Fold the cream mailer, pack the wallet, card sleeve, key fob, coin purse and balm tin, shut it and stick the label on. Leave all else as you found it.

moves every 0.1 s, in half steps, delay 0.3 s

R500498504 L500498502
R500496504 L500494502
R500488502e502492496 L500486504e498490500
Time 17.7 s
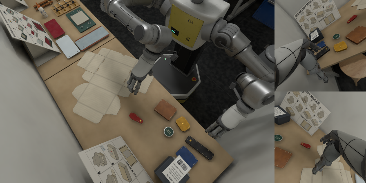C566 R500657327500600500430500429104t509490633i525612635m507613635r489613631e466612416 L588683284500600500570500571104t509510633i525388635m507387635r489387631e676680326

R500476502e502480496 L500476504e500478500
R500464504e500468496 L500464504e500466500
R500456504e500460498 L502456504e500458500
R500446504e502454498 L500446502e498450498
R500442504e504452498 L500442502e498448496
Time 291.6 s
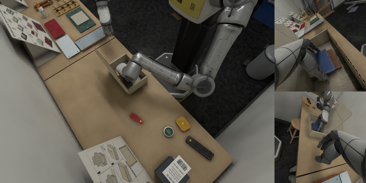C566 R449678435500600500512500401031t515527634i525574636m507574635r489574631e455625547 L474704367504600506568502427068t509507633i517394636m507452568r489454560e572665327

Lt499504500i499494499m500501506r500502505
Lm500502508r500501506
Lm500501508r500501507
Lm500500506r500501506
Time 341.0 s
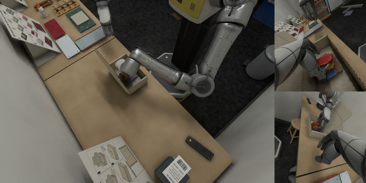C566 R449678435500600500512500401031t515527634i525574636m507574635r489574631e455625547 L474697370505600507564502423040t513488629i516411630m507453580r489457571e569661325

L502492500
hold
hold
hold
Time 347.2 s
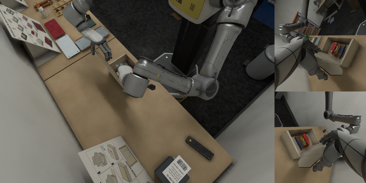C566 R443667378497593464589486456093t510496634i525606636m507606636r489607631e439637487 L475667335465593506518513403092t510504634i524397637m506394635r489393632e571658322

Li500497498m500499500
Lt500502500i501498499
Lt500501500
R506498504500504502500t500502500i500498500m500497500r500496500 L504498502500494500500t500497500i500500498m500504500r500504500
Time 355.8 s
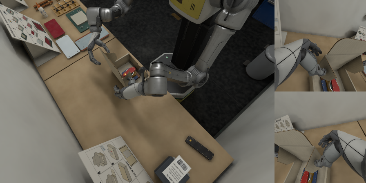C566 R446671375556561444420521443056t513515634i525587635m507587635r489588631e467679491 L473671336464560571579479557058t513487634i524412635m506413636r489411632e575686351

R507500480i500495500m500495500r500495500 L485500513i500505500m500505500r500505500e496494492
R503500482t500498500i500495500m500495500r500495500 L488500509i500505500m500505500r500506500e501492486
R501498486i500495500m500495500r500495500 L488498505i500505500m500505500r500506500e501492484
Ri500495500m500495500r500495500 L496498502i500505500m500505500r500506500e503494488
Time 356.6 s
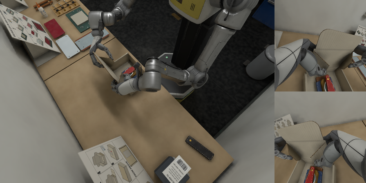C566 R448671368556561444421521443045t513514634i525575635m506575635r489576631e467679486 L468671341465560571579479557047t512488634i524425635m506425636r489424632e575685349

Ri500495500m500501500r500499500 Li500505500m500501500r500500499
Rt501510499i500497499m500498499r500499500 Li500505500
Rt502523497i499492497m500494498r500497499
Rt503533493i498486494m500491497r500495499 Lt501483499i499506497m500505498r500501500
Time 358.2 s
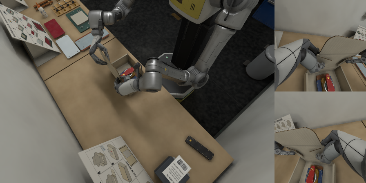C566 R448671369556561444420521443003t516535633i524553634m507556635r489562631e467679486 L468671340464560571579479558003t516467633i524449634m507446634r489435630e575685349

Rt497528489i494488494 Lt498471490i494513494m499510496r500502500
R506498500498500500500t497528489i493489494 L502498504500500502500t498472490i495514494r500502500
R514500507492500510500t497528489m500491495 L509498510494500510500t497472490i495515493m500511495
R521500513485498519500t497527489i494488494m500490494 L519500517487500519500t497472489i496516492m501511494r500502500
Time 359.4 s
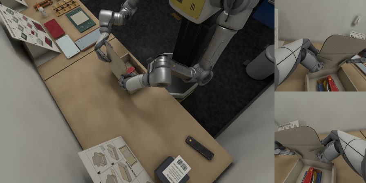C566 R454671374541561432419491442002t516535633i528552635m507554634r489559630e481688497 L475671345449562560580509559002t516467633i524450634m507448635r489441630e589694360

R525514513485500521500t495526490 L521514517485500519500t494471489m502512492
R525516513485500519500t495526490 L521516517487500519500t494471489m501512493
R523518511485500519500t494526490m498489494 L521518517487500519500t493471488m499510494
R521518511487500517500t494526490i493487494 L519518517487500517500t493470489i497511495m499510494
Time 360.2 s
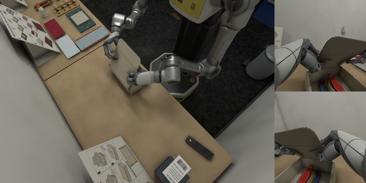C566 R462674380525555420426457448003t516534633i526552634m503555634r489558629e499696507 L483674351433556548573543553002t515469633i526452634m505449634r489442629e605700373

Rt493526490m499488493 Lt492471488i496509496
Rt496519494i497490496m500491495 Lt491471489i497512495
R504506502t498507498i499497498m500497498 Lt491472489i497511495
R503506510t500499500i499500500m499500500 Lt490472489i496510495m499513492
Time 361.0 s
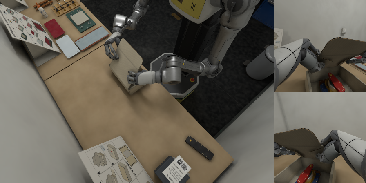C566 R462675381524554420427456448006t516533633i526554635m507557635r489560630e499696510 L483675351432556548573544553003t516468633i523450634m506448634r489442629e605700373

R465464562506502502500t499495500i500507499m500507499r500507500 Lt490471489i499513494m499514491
R472436543510506504500t499492501i500516500m500513500r500511501 Lt490471489i500515493
R485420517518512509500t498491501i499518501m500514501r500511501 Lt490471489i500514494
R492420498523516511500t498490501i499515501m500514501r500512501 Lt490471489i498508497m498513492
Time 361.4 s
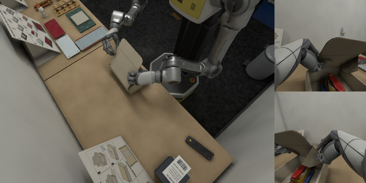C566 R457675391524555420427456448009t515531633i526556635m506558634r489561630e495691520 L483675351432556548573544553003t516468633i519450634m506448634r489442629e605700373

R499424480527520513500t498490500i499512501m500513501r500512500 Lt490471489
R506430466527520513500t499494500r500508500 Lt490471489i498509496
R518440455527520513500t500498500e422474382 Lt490472489i498509496
R531450447529520513500t500501500e428468370 Lt490472489
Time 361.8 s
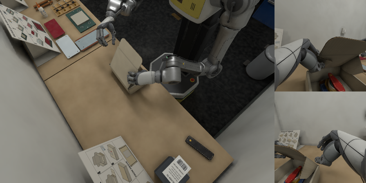C566 R452660396514566426425459449042t513519634i525577635m506577635r489578631e483687514 L483675351432556548573544553002t516468633i524450634m507448634r489442629e605700373

R543468444529520513500t500502500e447468361 Lt490472489i498510496
R553482441529518513500t500503500 Lt490472489i497506498
R557494439529518513500 L502502502t490472489
R559496439527518513500 Lt490472489i497507497
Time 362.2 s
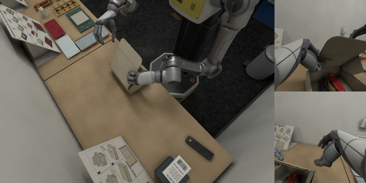C566 R455649387497580440421461453051t513516634i525583636m506583636r489583631e470681489 L483675351432556547573544553002t516467633i526450634m507448634r489442629e605700373

R561496439525516511500t500501500 Lt490473489i497508496
R561496441520512509500e514466387 Lt490473489i497509496
R555498449512506505500e516474417 Lt490473489
R542498460 Lt490473489
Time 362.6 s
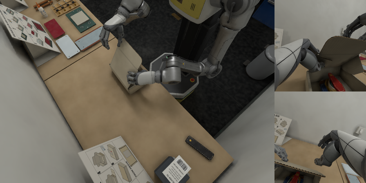C566 R466648376482588457418462456049t513518634i525583636m506583636r489583631e470676461 L483675351432556548573544553002t516467633i525449635m508447634r489442629e605700373

R523498479 Lt490473490
Lt490473490
R502500502 Lt490473490
Lt490473489
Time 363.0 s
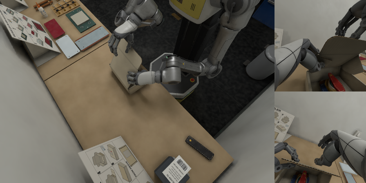C566 R475648366477591464418462457048t513518634i525583636m506583636r489583631e473672449 L483675351432555548573544553002t516467633i525449635m508447634r489442629e605700373

Lt490473489
Lt490473489
R508500506500502500500 L502502502502500498500t490473490
R521504511500504500500e536524492 L502502502504500494500t490474490
R529512517500504500500e565544491 L500502500507500488500t490474490
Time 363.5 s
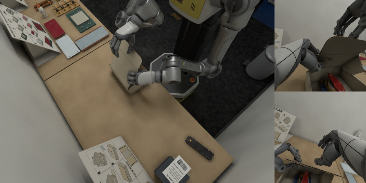C566 R476648366477591464418463457048t513518634i525583636m506583636r489583631e473672449 L483675351432556548573544553002t516467633i525449635m508447634r489442629e605700373

R531518520e558542501 L500502500511500483500t490473490
R527524519e533530512 L500500500513500481500t490473489
R523530517 L498498500511500483500t490472489i498507497
R519538513 L498498500509500484500t490471488
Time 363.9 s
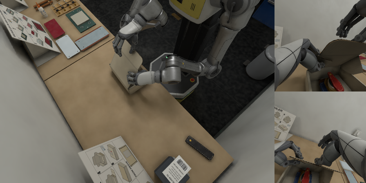C566 R480650368477591465417463459047t513519634i525583636m506583636r489583631e480677447 L483675351435557550575539554003t516467633i525450634m508447634r489442629e604700373

R513542511t499495501 L500496500506500490500t491470488i499504498
R508546508t499492501 L500494500502500498500t491469488i499502499
R502550504t498490501 L500494502498500504500t491469489i499501500
R494552498t498489501e500514540 L502494502494500510500t491468488
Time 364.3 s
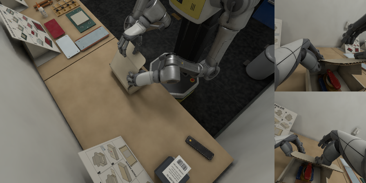C566 R484657371477591465417463459042t514525633i525583636m506583636r489583631e486683452 L483676351441560554578526556004t515471633i524453633m508447634r489441629e600699369

R486550491t498488501e494510538 L502496502489500515500t491468488i499503499
R486540491t498488501 L502496502491498514500t491468488m497514491
Lt491469488i499504498
R496508500 L502496504500500502500t490471488i498506497
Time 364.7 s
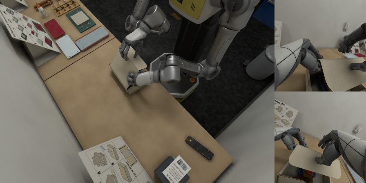C566 R484666371477591465417463459047t513519634i525583636m506583636r489583631e487686459 L483676351437559551576534555003t515469633i524452634m508448634r489441630e602699371

R498502502t500500499 Lt490471488m497515490
Rt500502500 L502498502t490471488
Rt501503500 Lt490472489i498507497
Rt501504500 Lt490472489i498508497
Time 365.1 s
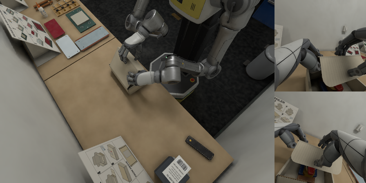C566 R483668370477591465417463459055t512512634i525583636m506583636r489583631e487687460 L483675351435557550575538554003t516468633i524450634m507447634r489441629e603700372

R494506500t501505500 Lt490472489
R484516495t501505500 Lt490472489i498509496
R482524495500502502500t501506500 L506502504498500502500t490472489
R494524502t501506500 L510508508491500512500t490472489
R506524506t501506500 L515512513489500517500t490472489
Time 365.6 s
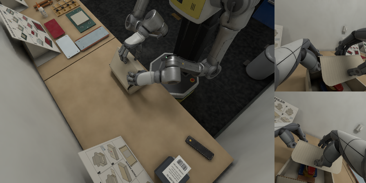C566 R483669370477591465417463459053t513514634i525583636m506583636r489583631e486687461 L483675351435557550575538554003t516468633i524450634m508447634r489441629e603700372

R510522508 L517516515487500519500t490472489
R510524508t501505500 L517518513487500519500t490472489
R510524506t501506500 L515520511487500521500t490472489
R508524506e501506518 L515520511487500521500t490472489
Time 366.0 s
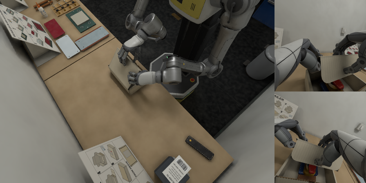C566 R482674370476591466417463459050t513517634i525583636m506583636r489583631e487689465 L484677352430554547571547552003t516468633i524450634m507448634r489442629e610701375

R508524506t501506499e499504518 L515522511487500519500t490472489
R506524506t501507499 L513522511487500519500t490472489e543490484
R506526504 L513524511487500519500t490472489e546484468
R504526504 L512524509485500521500t490472489e547474440
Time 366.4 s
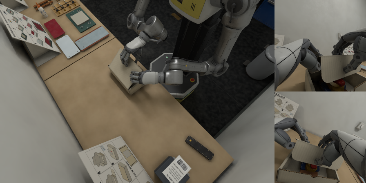C566 R484679372476591465417462459050t513517634i525583636m506583636r489584631e489690468 L487679354422547541563563546003t516467633i524450634m507447634r489442629e619700376

R504528504t501507499 L510522508487502521500t490472489
R502524504 L508520504491500516500t490472489
Rm500497499r499498501 L506512502496500506500t490472489
Rt501507499 L502504502t490472489
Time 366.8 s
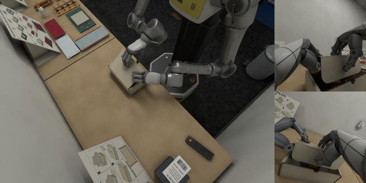C566 R485684372476591465417462459050t513517634i525583636m506585636r489585631e490692472 L489683355416539537552576539003t516468633i524450634m507448634r489442629e628695364

Rr499497500 Lt490472489
R498502502t501508500m500496500 Lt490471489
Rm500495500r500496500 Lt490472489
R498502502500498498500t501509500 Lt496480494i499507497m498512493
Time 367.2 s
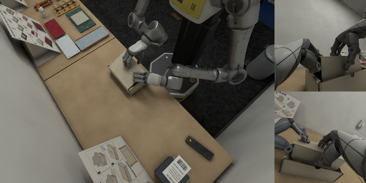C566 R485686373475590465417462459050t513517634i525583636m507585635r489586632e490692473 L490685356414536535548580536003t516468633i523450634m508447634r489442629e631691357

R498502506500492498500t502509499m500495499r500495500 Lt497492498i500502499m499504498
R496500508500488498500m500494499 Lt500500499i500499500m501500500
Lt500500499m501499500r500499500
R498500504498496498500r500496499 L502500500i500499500m501499500r500498500
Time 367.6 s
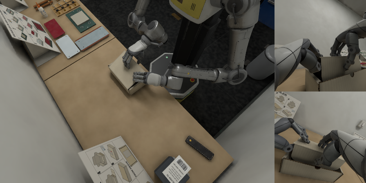C566 R485686373476591465418462457050t513518635i525583636m507585636r489585632e489692474 L490685356414536536549580536004t515469634i524451634m506447634r489442629e631691357

L508498490t500499500i500499500r500498500
R498500502500500498500m499495499 L517498479t500501500i499497500m500498499r500496500
R500500502 L526496469t499504500i500488501m500491500r500492501
R502502504502500496500m499494499 L530496465t499506500i500487500m499486500r500489502
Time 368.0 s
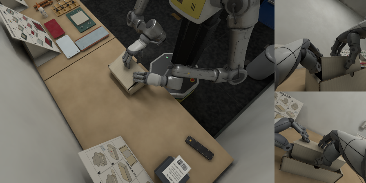C566 R485686373478590463420462454048t513519634i525583636m507584636r489584632e488692476 L490685355414537536549579536009t515472633i524448634m508445634r489440629e632690355

R504504506504500492500 L530494463t499505501i501485501m499487502
R504502508505502488500 L532496462t500502501i501490501m499492501
R504504508509502482500 L532494462t500498501
R502508506513500475500e505498478 L532494460t501496500
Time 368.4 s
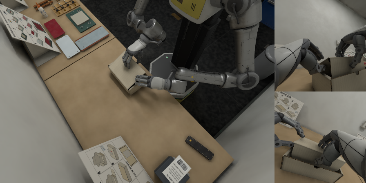C566 R486686374480591465419464453048t513519634i525583636m506584636r489583631e488692476 L496685348414537536549579537028t514478634i524434635m507432634r489429631e637677340

R500510504518500469500t501507499e503496472 L532494460
R498510504520500467500t501505499m500495499r499500500e504494468 L532492462t501497500
R498508502518500467500r500502500e492488468 L534484470t500497500
R498506500518500469500t500502499m500498499r500503500e475480473 L535478476t500497500
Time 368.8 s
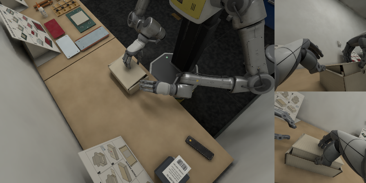C566 R487688375495596473415482451044t514522634i525583636m506581635r489581631e490692472 L503684339414537536549579537030t514475634i525429636m507428635r489428631e642665329

R496506502515500473500t499495501m500501500e465476480 L537476480t500497500
R496506502511500479500t499494501m500504501e465476486 L537474482
R498504502507500486500t499495501m500505501 L537474482
Rr500501501 L533476482
